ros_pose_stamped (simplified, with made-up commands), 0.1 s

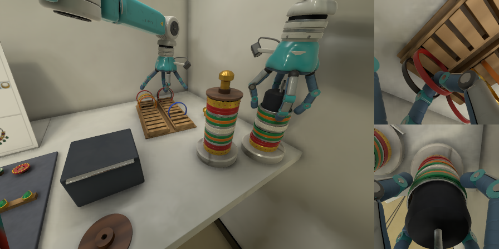R 508 55 930, 0 0 -100, 28 -96 0, 72, tips 0 -43 123, 42 0 123, 0 42 123, -43 0 124. L 588 457 872, -8 5 -100, -53 -85 0, 0, tips 0 5 121, 91 0 113, 0 -4 121, -93 0 110. Base. Head 34 31. Camera 151 51 1064, 70 48 -52, 56 -83 0
right_pose: {position: {x: 0.5076, y: 0.0548, z: 0.9297}, orientation: {x: 0.990, y: 0.141, z: 0.000, w: 0.001}}
right_gripper: {position: 0.0720}
right_thumb: {thumb_x: 0.0000, thumb_y: -0.0430, thumb_z: 0.1229}
right_index: {index_x: 0.0424, index_y: 0.0000, index_z: 0.1227}
right_middle: {middle_x: 0.0000, middle_y: 0.0424, middle_z: 0.1233}
right_ring: {ring_x: -0.0425, ring_y: 0.0000, ring_z: 0.1235}
left_pose: {position: {x: 0.5880, y: 0.4573, z: 0.8725}, orientation: {x: -0.960, y: 0.276, z: 0.048, w: 0.014}}
left_gripper: {position: 0.0000}
left_thumb: {thumb_x: 0.0000, thumb_y: 0.0052, thumb_z: 0.1213}
left_index: {index_x: 0.0910, index_y: 0.0000, index_z: 0.1131}
left_middle: {middle_x: 0.0000, middle_y: -0.0042, middle_z: 0.1212}
left_ring: {ring_x: -0.0933, ring_y: 0.0000, ring_z: 0.1105}
base: {forward: 0.0000, left: 0.0000, turn_left: 0.000}
head: {pan: 0.599, tilt: 0.549}

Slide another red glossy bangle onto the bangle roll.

right_pose: {position: {x: 0.5072, y: 0.0551, z: 0.9302}, orientation: {x: 0.990, y: 0.141, z: 0.001, w: 0.001}}
right_gripper: {position: 0.0788}
right_thumb: {thumb_x: 0.0000, thumb_y: -0.0470, thumb_z: 0.1228}
right_index: {index_x: 0.0464, index_y: 0.0000, index_z: 0.1237}
right_middle: {middle_x: 0.0000, middle_y: 0.0457, middle_z: 0.1233}
right_ring: {ring_x: -0.0461, ring_y: 0.0000, ring_z: 0.1235}
left_pose: {position: {x: 0.5880, y: 0.4572, z: 0.8727}, orientation: {x: -0.960, y: 0.277, z: 0.048, w: 0.014}}
left_thumb: {thumb_x: 0.0000, thumb_y: 0.0011, thumb_z: 0.1202}
left_index: {index_x: 0.0880, index_y: 0.0000, index_z: 0.1151}
left_middle: {middle_x: 0.0000, middle_y: 0.0019, middle_z: 0.1184}
left_ring: {ring_x: -0.0883, ring_y: 0.0000, ring_z: 0.1145}
